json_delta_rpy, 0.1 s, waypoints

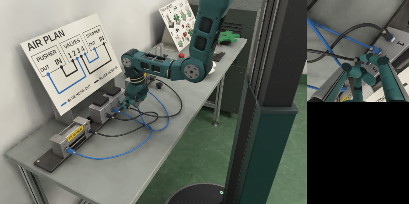R 404 -153 869, 42 -18 -89, 82 -35 45, 22, tips 0 29 105, 13 7 150, -12 7 149. Base. Camera 210 793 1534, 7 -83 -56, -100 -6 -3

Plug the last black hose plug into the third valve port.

{"arm": {"position": {"x": 6.2, "y": -3.3, "z": 0.1}, "rotation": {"roll": 0.0, "pitch": 0.1, "yaw": -0.3}, "grip": 0.05, "thumb": {"thumb_x": 0.0, "thumb_y": -0.3, "thumb_z": 0.6}, "index": {"index_x": -17.0, "index_y": -9.0, "index_z": -11.2}, "middle": {"middle_x": 16.9, "middle_y": -9.9, "middle_z": -11.8}}, "base": {"forward": -0.1, "left": 0.0, "turn_left": 0.0}}
